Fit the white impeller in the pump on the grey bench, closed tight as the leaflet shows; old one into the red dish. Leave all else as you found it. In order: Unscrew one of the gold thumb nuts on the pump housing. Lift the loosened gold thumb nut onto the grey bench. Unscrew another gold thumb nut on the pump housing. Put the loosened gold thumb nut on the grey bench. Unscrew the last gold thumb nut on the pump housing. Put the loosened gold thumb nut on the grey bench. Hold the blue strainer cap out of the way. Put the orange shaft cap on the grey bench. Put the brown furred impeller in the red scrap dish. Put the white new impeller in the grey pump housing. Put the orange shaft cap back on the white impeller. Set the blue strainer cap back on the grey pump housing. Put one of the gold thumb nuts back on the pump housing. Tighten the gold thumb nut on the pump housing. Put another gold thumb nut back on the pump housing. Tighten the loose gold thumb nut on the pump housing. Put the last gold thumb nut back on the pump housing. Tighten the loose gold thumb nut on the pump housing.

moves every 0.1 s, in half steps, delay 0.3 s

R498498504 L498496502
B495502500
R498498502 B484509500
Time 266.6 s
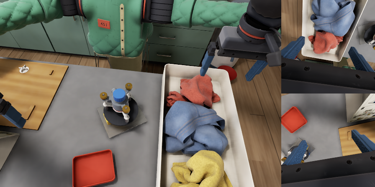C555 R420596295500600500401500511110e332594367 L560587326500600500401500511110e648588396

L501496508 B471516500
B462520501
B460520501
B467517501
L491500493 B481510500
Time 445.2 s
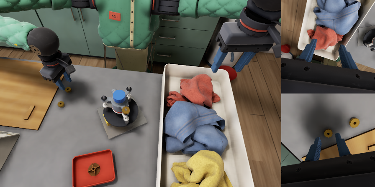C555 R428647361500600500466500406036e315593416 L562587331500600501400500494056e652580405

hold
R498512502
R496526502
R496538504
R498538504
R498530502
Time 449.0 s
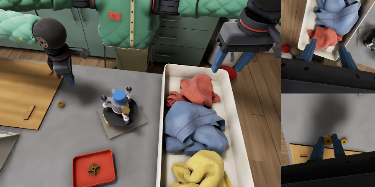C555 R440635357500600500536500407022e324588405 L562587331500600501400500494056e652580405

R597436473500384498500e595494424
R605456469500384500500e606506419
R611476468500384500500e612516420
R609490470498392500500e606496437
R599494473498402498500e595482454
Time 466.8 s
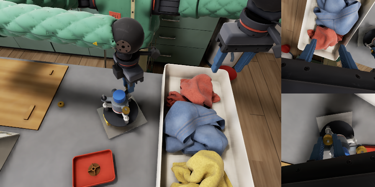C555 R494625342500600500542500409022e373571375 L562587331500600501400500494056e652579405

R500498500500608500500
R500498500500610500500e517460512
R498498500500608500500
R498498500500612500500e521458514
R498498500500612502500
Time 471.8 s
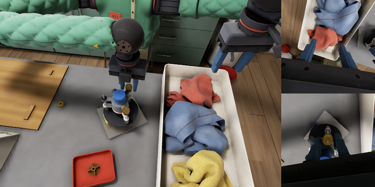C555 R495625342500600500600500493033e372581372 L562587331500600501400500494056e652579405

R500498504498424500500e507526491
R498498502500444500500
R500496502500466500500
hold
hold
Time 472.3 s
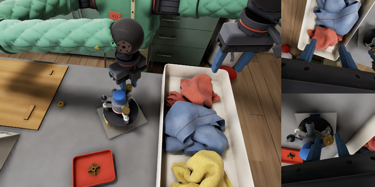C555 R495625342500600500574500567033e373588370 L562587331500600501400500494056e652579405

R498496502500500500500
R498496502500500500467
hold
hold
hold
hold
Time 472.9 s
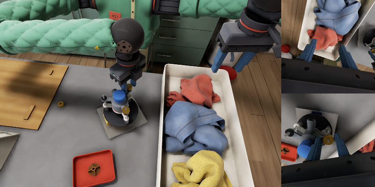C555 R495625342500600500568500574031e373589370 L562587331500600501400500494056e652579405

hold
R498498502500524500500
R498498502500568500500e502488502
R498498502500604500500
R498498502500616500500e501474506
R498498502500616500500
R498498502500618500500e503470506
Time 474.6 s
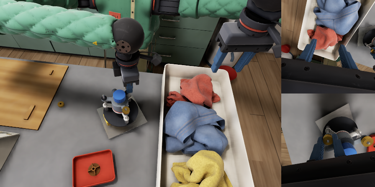C555 R494625342500600500512500401022e373569376 L562587331500600501400500494056e652580405

R500498500498616500500e517460514
R500498500500618500500
R498498500500616500500e521458514
R498498500500618500500
R498498500498618502500e526450518
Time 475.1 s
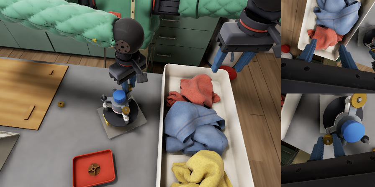C555 R495625342500600501420500441022e375557381 L562587331500600501400500494056e652580405

R498498500498618502500e530448521
R498498500500618500500e534446523
R498498500500620500500
R498498500500618502500e540448524
R498498500500618502500
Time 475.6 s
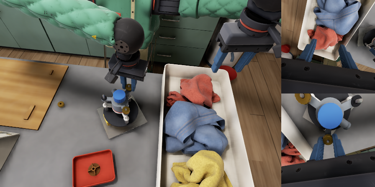C555 R495625342500600501407500538022e379544387 L562587331500600501400500494056e652579405

R498498500498592502500e540456520
R496498500498548502500
hold
hold
hold
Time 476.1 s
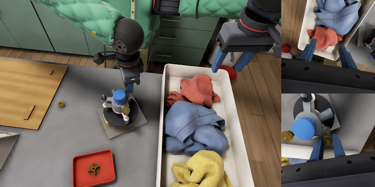C555 R495625342501600501480499598022e386530395 L562587331500600501400500494056e652579405

R496498502500502500514
R496498502500502500512
hold
hold
R500490504
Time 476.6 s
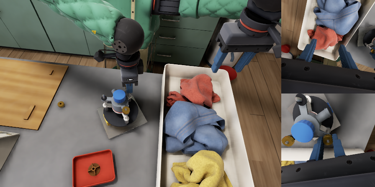C555 R495625342501600501487499599030e387529396 L562587331500600501400500494056e652579405

R500482502
R500470502
R498460502
R490450503498482500500
R476446504498454500505e474514500
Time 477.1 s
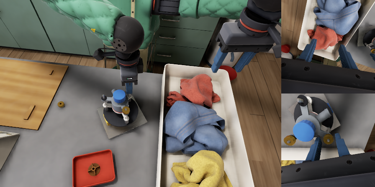C555 R495623342500600501488499599034e387528396 L562587331500600501400500494056e652579405

R445454503500426500500e442534497
R407472504500406500500e406558495
R377490503500396500500e381576501
R367500506500390500497e379580511
R373510507500390500500e388586512
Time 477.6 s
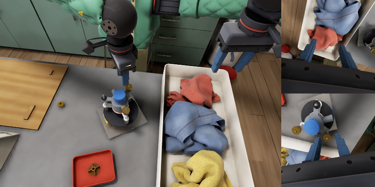C555 R488612342500600500452500588039e379529399 L562587331500600501400500494056e652579405

R381526505500390502500e398588513
R389548506500392502500e409592512
R393566504500392502500e414594514
R399576505502394502500e424592515
R401578505500394502500e432590520
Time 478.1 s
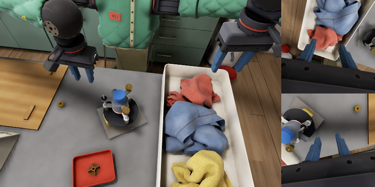C555 R455616342500600500401500510036e348548403 L562587331500600501400500494056e652579405

R409576504500398500500e436586524
R419576505500402500500e446578523
R439568505500418500500e465562515
R468556503500438502500
R490538501500462502500
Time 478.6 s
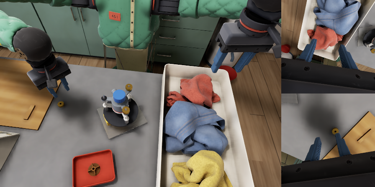C555 R430636342500600500433500426036e326571410 L562587331500600501400500494056e652580405

R500518502500482500500
hold
R498496502
hold
hold
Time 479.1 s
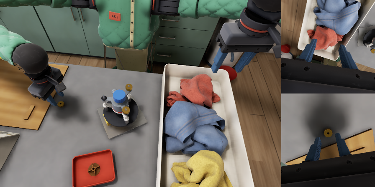C555 R425647342500600501467500406036e320581413 L562587331500600501400500494056e652580405

R500512502
R500526502
R498536502
R498536500
R498532502e505510488
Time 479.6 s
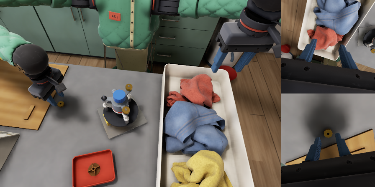C555 R425649342500600500467500406036e320581413 L562587331500600501400500494056e652580405

R500522502e507504489
Re505506490
hold
hold
R498498502498500500464
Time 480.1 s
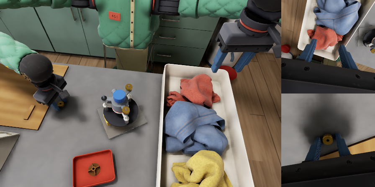C555 R425657342500600500466500406036e320584411 L562587331500600501400500494056e652580405

hold
R498498502500500500500
hold
hold
hold
R500490504
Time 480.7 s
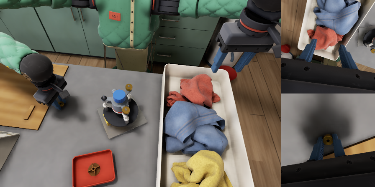C555 R425657342500600500466500406022e320584411 L562587331500600501400500494056e652580405

R500482504
R500474502
R500468502500496500500
R504456500500472500500
R510446499500444500500e513488489
R529436495500418500500e526484474
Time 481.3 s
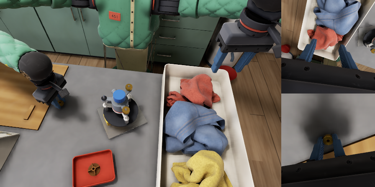C555 R425654342500600500466500406022e320584411 L562587331500600501400500494056e652580405

R549428490500400500500e538480461
R561426488500392500500e545484452
R564424486500388500500e549488448
R563428488500390500500e549490450
R563428488498390500500e553490451
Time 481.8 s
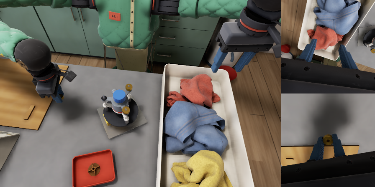C555 R431640341500600500520500402022e324579408 L562587331500600501400500494056e652580405

R563428488500390500500e555492449
R566430486500388500500e559494447
R570440484500388498500e563502443
R576452485500388498500e568506442
R580466483500392500500e574512438
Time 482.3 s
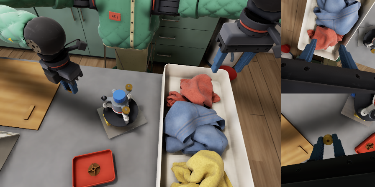C555 R448622337500600500593500463022e337575397 L562587331500600501400500494056e652580405

R580480483498398500500e574518440
R565492488500418500500e563518451
R543494492500444500500
R520494498498472498500
hold
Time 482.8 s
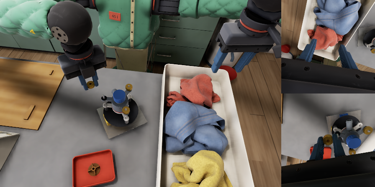C555 R468611333500600500583500555022e354575384 L562587331500600501400500494056e652580405

hold
hold
R500508502
R500518502
R500528502
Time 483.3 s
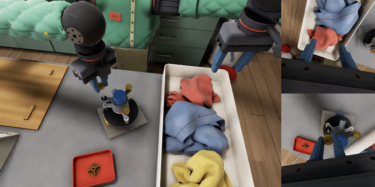C555 R474611332501600500566500575022e358576381 L562587331500600501400500494056e652579405

R498530502500500500500
R498528504
R500520504500502500500e505514492
R500512504500518500500e507504495
R500506502500536500500e506498497
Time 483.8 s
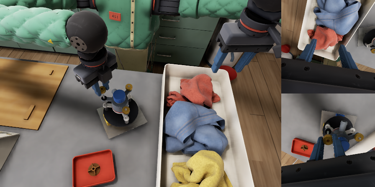C555 R474616331500600500566500575022e358579380 L562587331500600501400500494056e652579405

R498506502500554500500
R498506502500564500500e506492499
R498506502500566500500
R498506502498558500500
R500508502498534500500
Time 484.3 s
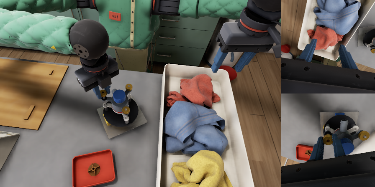C555 R474621332500600500582500558022e358579380 L562587331500600501400500494056e652579405

R500508502500512500500
R500508502
R498508502
hold
R500500502
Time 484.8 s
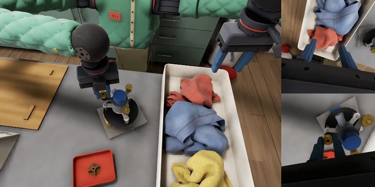C555 R474623332500600500598500522022e358577381 L562587331500600501400500494056e652579405

hold
hold
hold
R500500502498546498500e506490501
R500500502498590498500
R500500502500610498500e508476505
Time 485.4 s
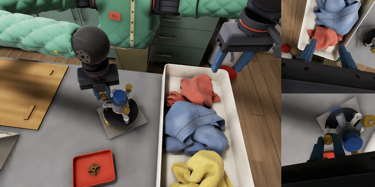C555 R474624331499600500598501522022e358578380 L562587331500600501400500494056e652579405

R500500500500614498500
R500500500498616500500e512470505
R500500500498616500500e514468505
R500500500498616500500
R500500500500614500500e511470507
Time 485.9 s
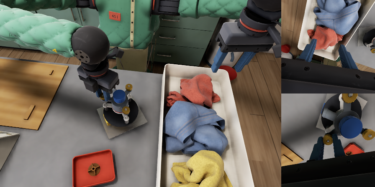C555 R474624331500600500583500445022e358572382 L562587331500600501400500494056e652580405

R498500500500614500500
R498500500498614500500e515464509
R498500500498616500500
R498498500498614500500e519462510
R498498500498616500500
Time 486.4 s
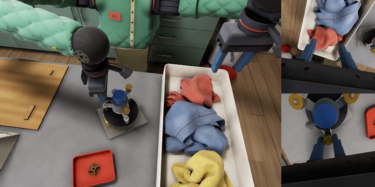C555 R474624332500600500496500400022e360562386 L562587331500600501400500494056e652580405

R498498500498616500500e523458510
R498498500498614500500
R498498500500614500500e527456513
R498498500500616500500
R498498502500616500500e533454515
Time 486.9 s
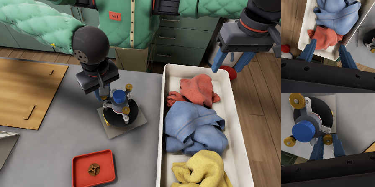C555 R474625332500600501413500450022e363552390 L562587331500600501400500494056e652580405

R498498502500616502500
R498498502500616502500e541450516
R498498502500614502500
R498498502500612502500e547450518
R498498502500614502500
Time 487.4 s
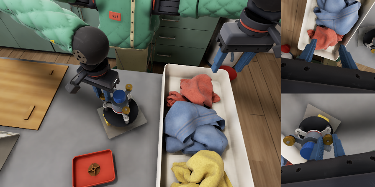C555 R474625332500600501413500549022e368539396 L562587331500600501400500494056e652579405

R498498502500606502500e554452519
R498498502500570502500
R498498504500528500500
R498498504500504500500
hold
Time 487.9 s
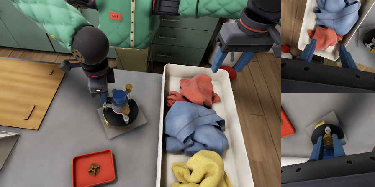C555 R474625332501600501491500600022e378525403 L562587331500600501400500494056e652579405

hold
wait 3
R498498504500500500515
R498498504500500500511
hold
hold
